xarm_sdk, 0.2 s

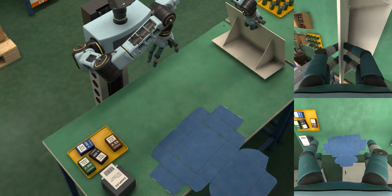R 348 9 1281, 0 0 -100, 0 100 0, 112, tips 19 -66 131, 19 66 131, -19 66 131, -19 -66 131. L 356 699 1053, 0 50 -86, 0 -86 -50, 0, tips 19 6 130, 19 -6 131, -19 -6 131, -19 6 131. Base. Camera 1193 -799 2500, -46 39 -80, 66 76 -1
right.set_servo_cartesian([348.5, 8.6, 1281.3, -179.9, -0.1, -180.0])
right.set_gripper_position(850)
right.move_thumb(18.6, -65.9, 131.2)
right.move_index(18.6, 65.7, 131.2)
right.move_middle(-18.6, 65.7, 131.2)
right.move_ring(-18.6, -65.7, 131.2)
left.set_servo_cartesian([356.0, 699.0, 1052.7, -149.7, -0.1, 0.0])
left.set_gripper_position(0)
left.move_thumb(18.6, 6.4, 129.7)
left.move_index(18.6, -5.9, 130.7)
left.move_middle(-18.6, -6.2, 130.8)
left.move_ring(-18.6, 6.0, 130.8)
base.move(0.0, 0.0, 0.0)

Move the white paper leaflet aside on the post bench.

right.set_servo_cartesian([348.3, 8.2, 1281.3, -179.9, -0.1, -180.0])
left.set_servo_cartesian([356.1, 695.0, 1047.5, -149.6, -0.1, 0.0])
left.move_thumb(18.6, -13.8, 118.6)
left.move_index(18.6, 29.7, 102.6)
left.move_middle(-18.6, 30.8, 100.8)
left.move_ring(-18.6, -29.6, 103.0)
base.move(-0.1, -0.2, 0.0)
